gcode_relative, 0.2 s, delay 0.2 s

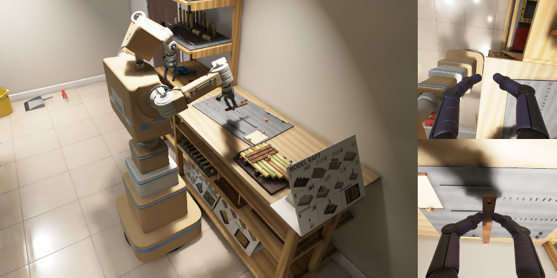R 516 -115 123, 31 3 -95, -8 100 0, 13, tips 0 -14 145, 0 15 146. L 310 291 189, -4 7 -100, 99 16 -3, 20, tips 0 19 146, 0 -18 146. Base. Camera -399 -1308 1010, 43 68 -60, 85 -53 1

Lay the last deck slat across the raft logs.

T1 G91 G1 X-5.6 Y-7.5 Z1.9 A0.0 B0.1 C1.5 S0.0
T2 G91 G1 X0.1 Y0.5 Z-0.2 A0.0 B0.0 C0.0 S20.2
